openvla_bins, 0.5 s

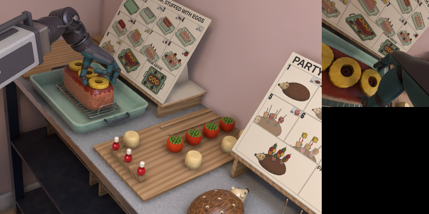R -193 -86 1293, -10 87 48, 91 -12 40, 74, tips 15 3 122, 24 91 122, 6 92 123, -8 29 74, -18 31 67. Base. Camera 731, 12 -85 -52

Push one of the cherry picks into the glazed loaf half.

128 120 122 128 128 128 204 128 128 128 128 128 128 128 128 128 127 128 129 128 129 129 128 128 128
